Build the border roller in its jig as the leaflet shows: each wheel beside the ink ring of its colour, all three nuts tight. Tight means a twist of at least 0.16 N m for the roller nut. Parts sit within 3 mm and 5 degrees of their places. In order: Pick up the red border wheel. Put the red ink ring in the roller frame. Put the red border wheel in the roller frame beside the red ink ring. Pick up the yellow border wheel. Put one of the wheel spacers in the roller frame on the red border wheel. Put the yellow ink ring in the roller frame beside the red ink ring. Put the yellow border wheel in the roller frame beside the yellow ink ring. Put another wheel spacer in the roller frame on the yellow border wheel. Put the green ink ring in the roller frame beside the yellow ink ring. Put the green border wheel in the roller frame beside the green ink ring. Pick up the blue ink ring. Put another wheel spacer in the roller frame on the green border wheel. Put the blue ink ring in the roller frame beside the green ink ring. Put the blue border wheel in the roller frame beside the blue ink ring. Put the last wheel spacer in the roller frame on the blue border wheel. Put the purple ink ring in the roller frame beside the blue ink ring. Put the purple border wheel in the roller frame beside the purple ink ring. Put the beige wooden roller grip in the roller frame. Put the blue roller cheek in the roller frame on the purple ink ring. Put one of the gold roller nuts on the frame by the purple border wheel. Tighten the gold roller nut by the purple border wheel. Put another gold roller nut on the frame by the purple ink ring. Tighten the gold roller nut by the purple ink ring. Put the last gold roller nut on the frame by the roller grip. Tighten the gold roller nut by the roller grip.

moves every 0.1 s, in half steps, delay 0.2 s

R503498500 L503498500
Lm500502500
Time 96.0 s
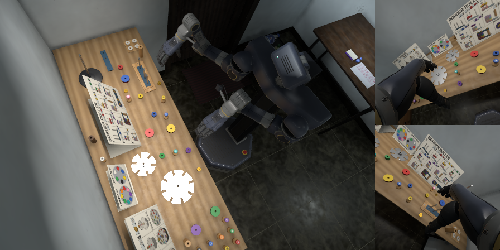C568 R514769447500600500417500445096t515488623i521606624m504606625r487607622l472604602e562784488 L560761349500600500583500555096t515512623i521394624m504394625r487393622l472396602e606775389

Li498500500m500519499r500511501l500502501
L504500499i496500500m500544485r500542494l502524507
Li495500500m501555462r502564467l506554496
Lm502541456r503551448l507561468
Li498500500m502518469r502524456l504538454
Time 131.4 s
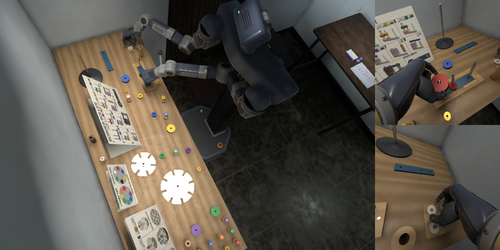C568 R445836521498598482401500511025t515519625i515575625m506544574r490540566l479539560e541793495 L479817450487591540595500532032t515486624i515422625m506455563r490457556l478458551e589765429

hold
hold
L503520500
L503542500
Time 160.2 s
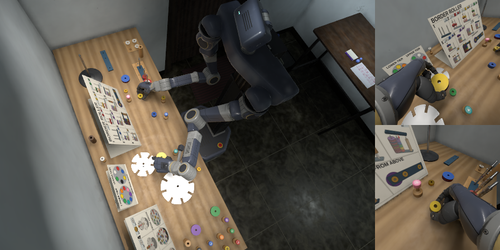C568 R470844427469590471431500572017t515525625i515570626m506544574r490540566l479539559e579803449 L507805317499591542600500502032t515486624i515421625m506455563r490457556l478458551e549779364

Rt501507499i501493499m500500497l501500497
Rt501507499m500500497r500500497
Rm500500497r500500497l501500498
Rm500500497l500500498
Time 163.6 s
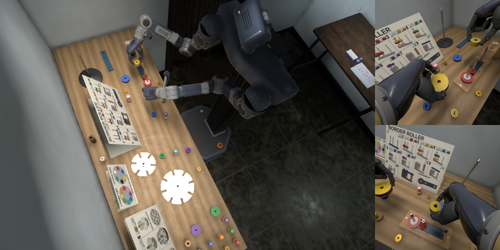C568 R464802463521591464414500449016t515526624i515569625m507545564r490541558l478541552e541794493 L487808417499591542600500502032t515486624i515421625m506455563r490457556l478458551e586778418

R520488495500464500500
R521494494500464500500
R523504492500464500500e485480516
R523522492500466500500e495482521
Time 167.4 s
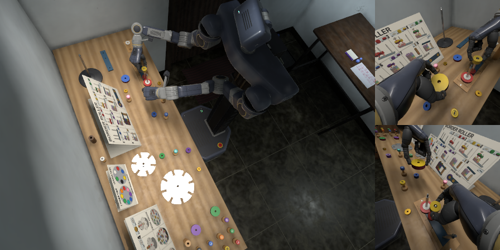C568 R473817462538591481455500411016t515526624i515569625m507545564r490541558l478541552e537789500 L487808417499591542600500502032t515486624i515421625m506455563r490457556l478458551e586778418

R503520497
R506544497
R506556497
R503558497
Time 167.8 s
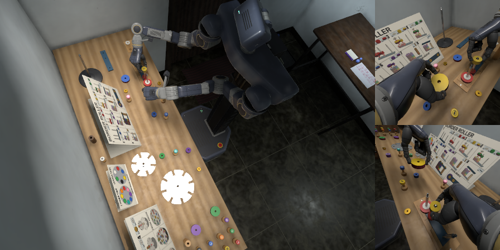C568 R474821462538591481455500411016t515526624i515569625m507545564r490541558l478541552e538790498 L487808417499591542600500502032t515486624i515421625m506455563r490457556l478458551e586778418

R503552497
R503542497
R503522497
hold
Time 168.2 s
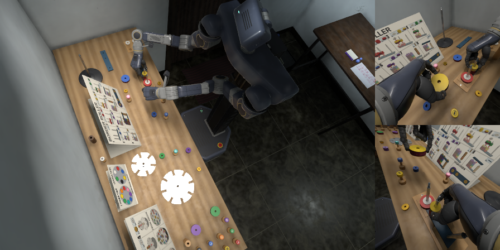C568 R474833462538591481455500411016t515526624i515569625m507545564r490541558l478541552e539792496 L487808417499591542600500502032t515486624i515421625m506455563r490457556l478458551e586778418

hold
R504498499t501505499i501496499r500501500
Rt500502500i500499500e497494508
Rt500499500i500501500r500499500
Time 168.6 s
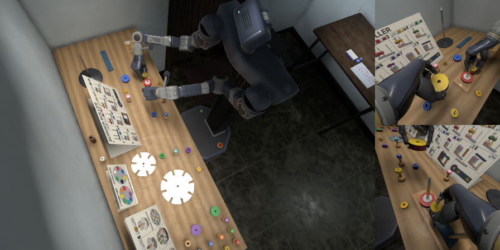C568 R474835462538591481455500411016t515526624i515569625m507545564r490541558l478541552e540792495 L487808417499591542600500502032t515486624i515421625m506455563r490457556l478458551e586778418

R501498499501500499500t500498500i500502500r500499500
Rt500497500i500503500
Rt500496500i500505500
Rt500495500m500499505r500500502l500500502
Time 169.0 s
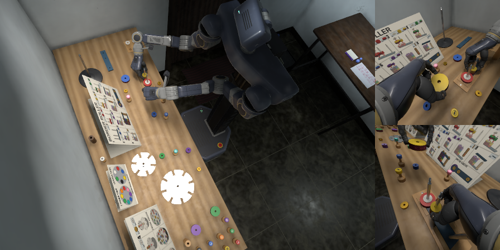C568 R474835462538590481455500410019t515524625i515570625m507545564r490541558l478541552e539792496 L487808417499591542600500502032t515486624i515421625m506455563r490457556l478458551e586778418

R503498500m500499507r500498503l500500503
Rm500499507r500499506l500499504
Rm500500505l501498505
Rm500500503l501498503
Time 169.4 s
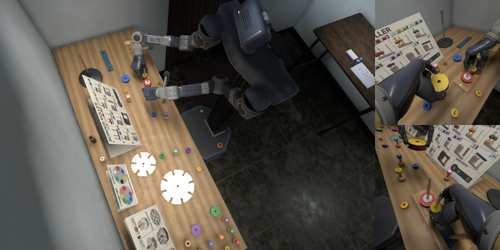C568 R474835462538591481455501410026t515519625i515575625m507543570r490539561l478541555e539792496 L487808417499591542600500502032t515486624i515421625m506455563r490457556l478458551e586778418

Rm500500502r500500502l501499503
R503496500r500500502
R503480500
R503458500r500501501
R501440499m500500501
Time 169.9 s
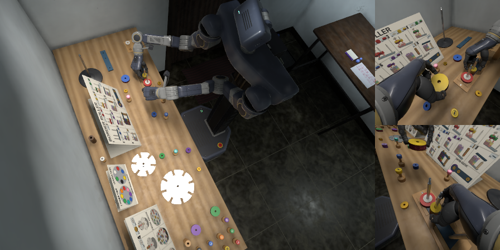C568 R474835462538590481455501410026t515518625i515575625m507543573r490540565l479539559e539792496 L487808417499591542600500502032t515486624i515421625m506455563r490457556l478458551e586778418

R499428499e488484519 L503498503
R499424499e485480522 L498494521500494500500
R500426500500502500500e487482518 L491492544500488500500
R493438510499510501500 L490490566500484500500
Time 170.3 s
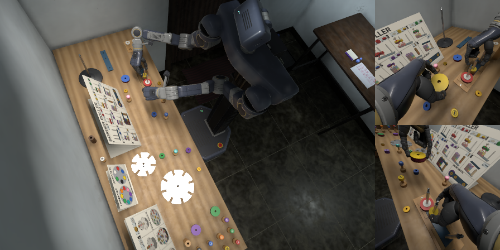C568 R473820462538591482455501411026t515518625i515575625m507543574r490540566l479539560e537789500 L487808418499591542600500503032t515486624i515421625m506455563r490457556l478458551e586778419

R481452523500518503500 L490492580500480500500
R470464538503526506500 L487492589500478500500e516466529
R465474554505532506500 L487492589499478501500e509464527
R463484566505536506500 L490494577499480501500e505472520
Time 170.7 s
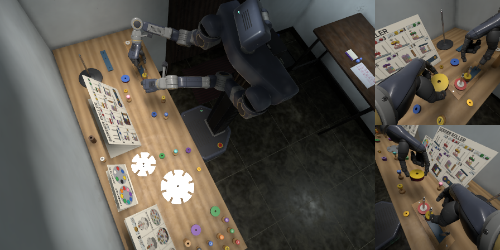C568 R470808465534591478447500415026t515518625i515575625m507543574r490540566l479539560e536786503 L484807434494591542599499516032t515486624i515421625m506455563r490457556l478458551e590772424

R464492576505536506500 L493500561501482501500e500480511
R466502581505534506500 L496512534501488501500
R467512585505534506500 L499522514500494500500
R468516586507534505500 L501516501
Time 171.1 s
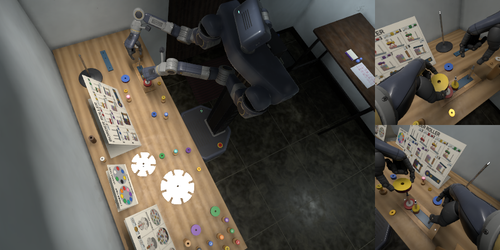C568 R460805481524594474426500433026t515518625i515575625m507543574r490540566l479539560e538783506 L481807450488591540595500530032t515486624i515421625m506455563r490457556l478458551e591768427

R468516586507534505500e505490514
R468518584507534505500e504488516
R468518581508536503500
R470522579508536503500 L503498500
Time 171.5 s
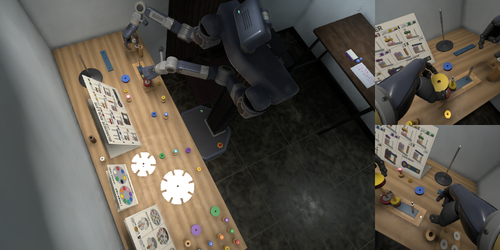C568 R453809498515595473412500452026t515518625i515575625m507543574r490540566l479539560e538782508 L480810450487591540595500532032t515486624i515421625m506455563r490457556l478458551e590768427

R471530575508534503500
R476544568508534503500
R479556563510536502500
R484568553510534502500
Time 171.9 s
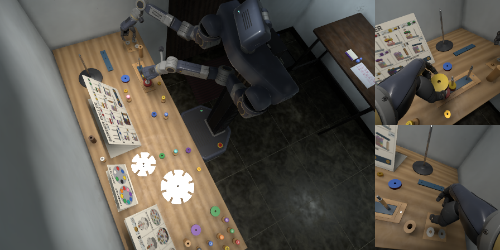C568 R445815516506597475403501477026t515518625i515575625m507543574r490540566l479539560e537780510 L480810451487591540595500531032t515486624i515421625m506455563r490457556l478458551e590768427

R487574542510532502500e500510489
R493564528507526502500
R498546515506518500500
R500524506
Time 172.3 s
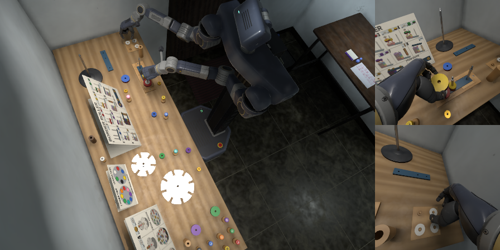C568 R440831530499598481400501506026t515518625i515575625m507543574r490540566l479539560e537782507 L480810451487591540595500531032t515486624i515421625m506455563r490457556l478458551e590768427

hold
hold
hold
hold
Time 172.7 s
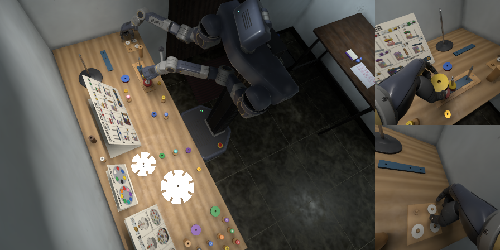C568 R440836532498598483401500511026t515518625i515575625m507543574r490540566l479539560e537783506 L480810451487591540595500531032t515486624i515421625m506455563r490457556l478458551e590768427

L501502499
L499504499
L497504500
L499502501501500501500
L500504500
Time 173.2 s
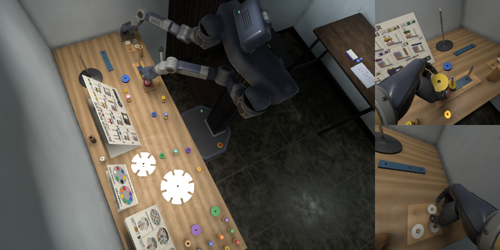C568 R440836532498599483401500511026t515518625i515575625m507543574r490540566l479539560e537783506 L480811451487591540595500531032t515486624i515421625m506455563r490457556l478458551e589769426

L501508499
L503510497
L504510499
L504510499
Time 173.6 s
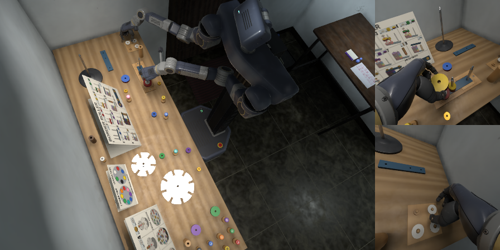C568 R440836532498599483401500511026t515518625i515575625m507543574r490540566l479539560e537783506 L479812451487591540595500531032t515486624i515421625m506455563r490457556l478458551e589769426

L504508499
L504508499
L504508499
L503508500
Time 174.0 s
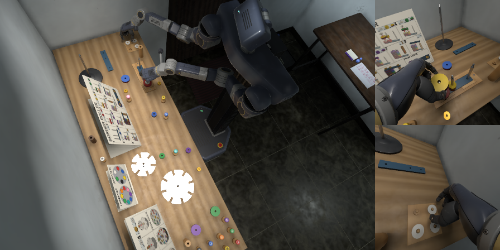C568 R440836532498598483401500511026t515518625i515575625m507543574r490540566l479539560e537783506 L479815451487591540595500531032t515486624i515421625m506455563r490457556l478458551e590770425

L501508499
L501508499
L503506500
L504502499
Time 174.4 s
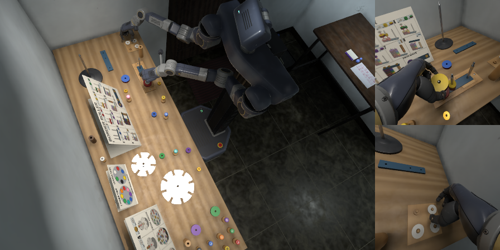C568 R440836532498598483401500511026t515518625i515575625m507543574r490540566l479539560e537783506 L479817451487591540595500531032t515486624i515421625m506455563r490457556l478458551e589771425

hold
hold
L501522499
L501546499
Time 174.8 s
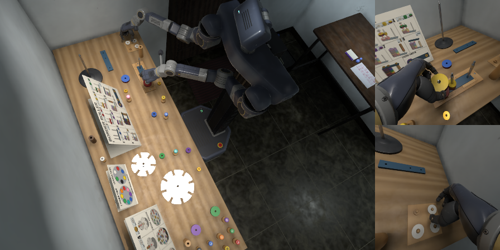C568 R440836532498599483401500511026t515518625i515575625m507543574r490540566l479539560e537783506 L479818451487591540595500531032t515486624i515421625m506455563r490457556l478458551e589772424

L503556497e492514488
L503556497e493512490
L503550497
L504540499
